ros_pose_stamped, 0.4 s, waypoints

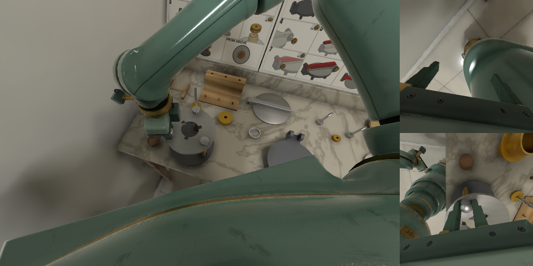R 341 20 961, 1 -2 -100, 97 -24 1, 24. L 118 235 468, 0 0 -100, 0 -100 0, 110. Base. Head -15 64. Camera 127 -16 1351, 42 -11 -90, -26 -97 0
right_pose: {position: {x: 0.3406, y: 0.0204, z: 0.9611}, orientation: {x: 0.788, y: 0.616, z: -0.005, w: 0.010}}
right_gripper: {position: 0.0239}
left_pose: {position: {x: 0.1184, y: 0.2347, z: 0.4682}, orientation: {x: 1.000, y: 0.000, z: -0.001, w: 0.000}}
left_gripper: {position: 0.1100}
base: {forward: 0.0000, left: 0.0000, turn_left: 0.000}
head: {pan: -0.261, tilt: 1.116}

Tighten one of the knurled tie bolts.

right_pose: {position: {x: 0.3405, y: 0.0194, z: 0.9608}, orientation: {x: 0.818, y: 0.575, z: 0.001, w: 0.009}}
right_gripper: {position: 0.0003}
left_pose: {position: {x: 0.1185, y: 0.2347, z: 0.4682}, orientation: {x: 1.000, y: 0.000, z: -0.001, w: 0.000}}
base: {forward: 0.0002, left: -0.0001, turn_left: 0.000}
head: {pan: -0.261, tilt: 1.114}
